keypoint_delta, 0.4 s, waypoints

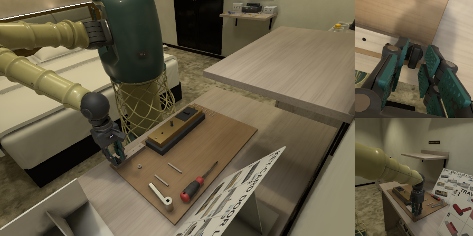R -286 559 519, 0 100 0, -68 0 -73, 26. Base. Camera 620, -6 61 79, 100 9 0

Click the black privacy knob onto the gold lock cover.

R501508500 B500500500
